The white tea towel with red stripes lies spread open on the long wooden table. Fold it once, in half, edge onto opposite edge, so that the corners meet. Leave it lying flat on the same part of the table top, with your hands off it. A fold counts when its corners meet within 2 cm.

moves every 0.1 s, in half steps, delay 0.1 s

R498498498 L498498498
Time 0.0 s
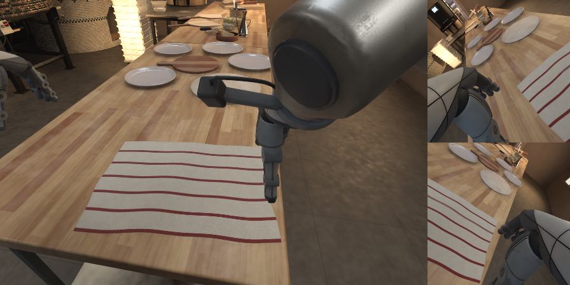C538 R524561315500600500516500599104t509490633i525612635m507613635r489613631e582539236 L406562354500600500484500401104t509510633i525388635m506387635r489387631e319536318

R500504504t501503501i500497501m500496500r500496500 L502504500t501496501i500504501m500504500r500504500
R503510514t501507501i500493501m500493500r500493500 L506512504t501493501i500507501m500507500r500507500
R506516524500498500500t502510500i500490500m500490500r500490500 L511520507500498500500t502490500i500510500m500510500r500510500
R508520528t502511500i500490499m500489500r500490500 L511524509t502490500i500510500m500511500r500511500
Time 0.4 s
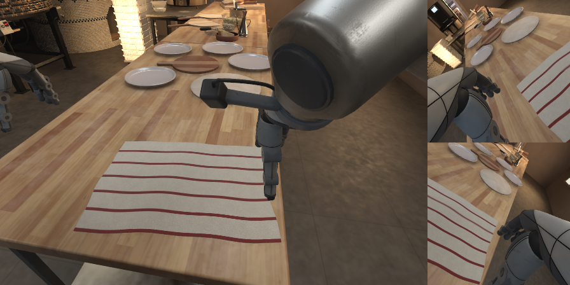C538 R525563318500600500515500599096t509495634i525606636m506607635r489608631e582540237 L407563355500600500485500401095t510504634i525394636m506393635r489392631e320536319

R510526531t502509499i500491499m500489500r500489500 L513530511t502490500i500510500m500511500r500511500
R511530537502498500500t501509500i500491500m500489500r500489500 L517536511500498500500t502490500i500510500m500511500r500511500
R511536545t502509500m500494500r500490500 L519542513t501494500i500504500m500506500r500505500
R516542553502498500500t501505500i500494500m500495500r500495500 L521548517502496498500t500491500i500503500r500504500
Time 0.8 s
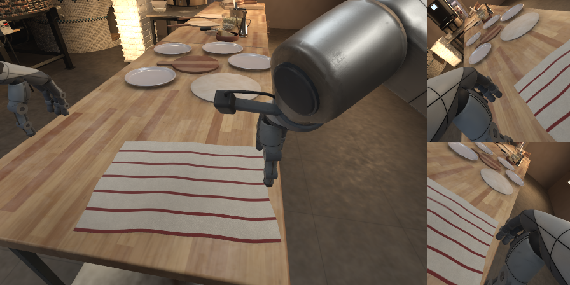C538 R527570326500600500514500599070t512507634i525594635m506594635r489594631e582545241 L411571357499600499486499401069t512492634i525407636m506406635r489406631e323540321

R516550557500496498500t501504500i500495500m500496500r500497500 L523554518t500501500i500500499m500501500
R516556561500496498500t500504500i500497500m500497500 L525562518500496500500t500498500i500503500m500504500r500504500
R516560563502496500500t501513500i500493500m500495500 L525566518500496500500i500499500m500501500
R518566563t500502500i500499500m500499500 L523570516t501485499i500507500m500503500
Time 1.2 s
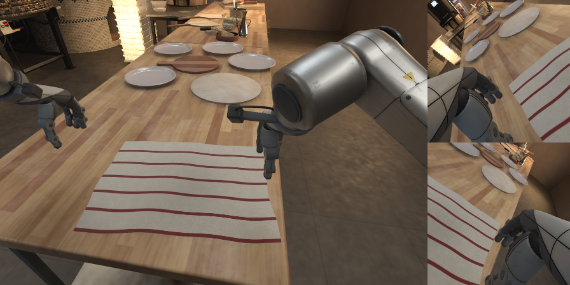C538 R531581339500600499511501599059t513514634i525589635m506589635r489590631e580552247 L417584362500600499489499401064t512489634i525408635m506410635r489410631e328546324

R518570559502498500500t500497500i500501500 L521570515502496500500t500499500i500502500
R516570555502496500500 L519568515t500496500i500503500m500503500
R513568549 L517566511502496498500t499506500i500499500m500501500e520548505
R509568541502496498500 L513562509
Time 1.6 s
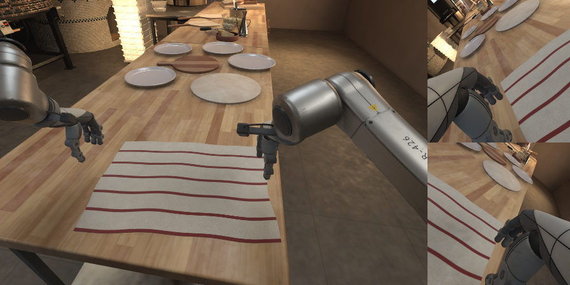C538 R535597352499600499508501600059t513514634i525589635m506588635r489589631e577562253 L422599366500600500491500400055t513483634i525411636m506412635r489411631e333554326

R506562534 L509556507500498500500m500499500
R506554526504498500500 L506548506500498500500
R505546520e485536513 L504542502
R503540514502498500500 L502534502502498500500
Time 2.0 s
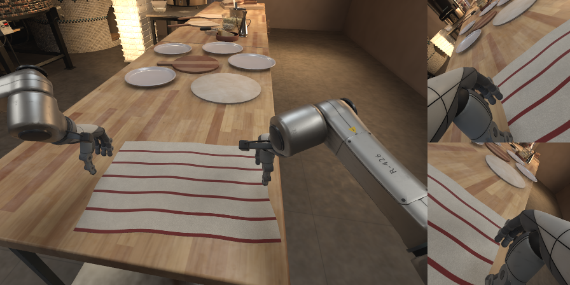C538 R537611360500600500506500600059t512513634i525589635m506588635r489589631e574569257 L424612368500600499493499400059t512487634i525411635m506411635r489411631e336562327

R503534510 L502528500
R501530508 L502526500500498498500
R500520504 L500516500
hold
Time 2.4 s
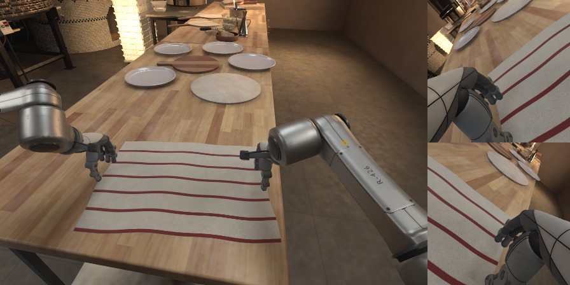C538 R538618362500600500506500600059t512513634i525589635m506588635r489589631e573575258 L425618368500600500495500400059t512487634i525411635m506411635r489411631e337566326

R498498498 L498500498
R498496498
L498498498
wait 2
R496494496 L496496496
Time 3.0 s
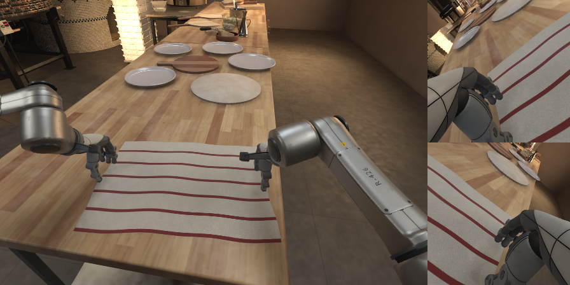C538 R538619363500600500506500600059t512513634i525589635m506588635r489589631e572575258 L425619368500600500495500400059t512487634i525411635m506411635r489411631e337567326

hold
L496496498
hold
hold
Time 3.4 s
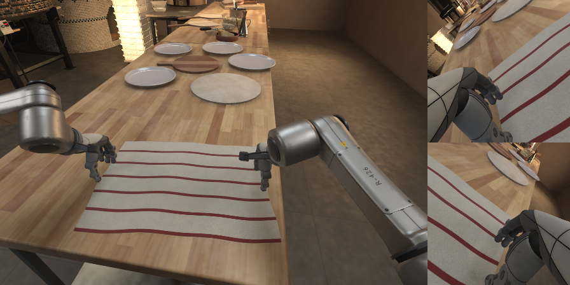C538 R538618362500600500506500600059t512513634i525589635m506588635r489589631e573575258 L425618368500600500495500400059t512487634i525411635m506411635r489411631e336566326

L498500498
R498502498 L500504498
R498508500 L500508498
R498510500 L498510498
R498510498500498500500 L498510498502500502500
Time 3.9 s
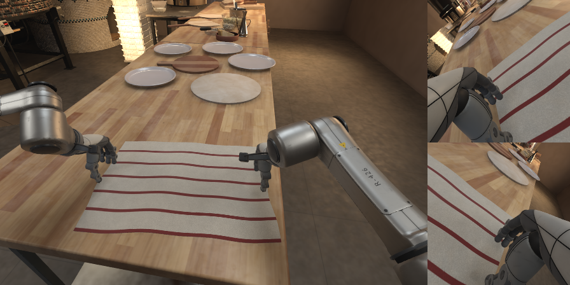C538 R538619363500600500506500600059t512513634i525589635m506588635r489589631e572575258 L425619368500600500495500400059t512487634i525411635m506411635r489411631e337567326

R500508498 L498510496
R500508498 L500510496500500500500
R498508498 L498510498
R498510500 L498510498
